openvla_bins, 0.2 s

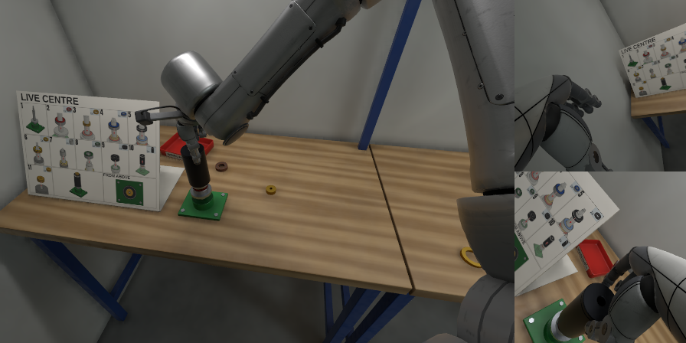R -151 -45 590, 0 75 66, -34 -62 70, 27, tips 15 25 133, 17 89 134, 7 48 67, -11 47 60. L -629 -37 124, 0 75 66, 34 62 -70, 104, tips 9 10 133, 25 -112 135, 7 -113 135, -11 -113 131. Base. Head -20 41. Camera 557, 0 -75 -66

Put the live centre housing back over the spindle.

128 131 131 128 128 128 29 128 128 128 128 128 128 128 128 128 128 128 128 128 128 128 128 128 128 255 128 128 128 128 128 128 128 128 128 128 128 128 128 128 128 128 128
